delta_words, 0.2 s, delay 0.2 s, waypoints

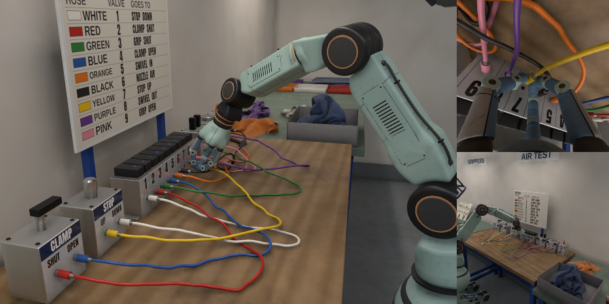R -91 410 1158, -47 88 13, -26 0 -97, 5, tips 0 -18 145, 4 5 145, -6 4 145. Base. Camera 461, 0 30 95, 100 1 0

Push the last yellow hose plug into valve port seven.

R left 14 up 2 near 2 ccw 1 tipleft 1 open 9t500519490i477484480m524485480 B500500500
